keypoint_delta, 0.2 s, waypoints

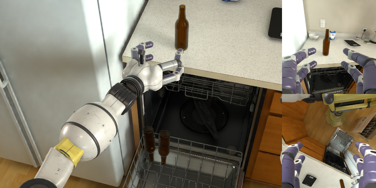R 479 939 790, 0 100 0, -97 0 -25, 202, tips 29 -117 235, 29 116 235, -29 116 235, -29 -116 235. L 28 1193 1242, 46 24 85, 89 -8 -46, 105, tips 29 67 235, 29 -64 234, -29 -64 234, -29 64 234. Camera 2261, -4 75 66, 100 5 0

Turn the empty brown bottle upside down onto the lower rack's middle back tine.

R499500501 L502521522504487502496479508t500500500i500495500m500495500r500505500
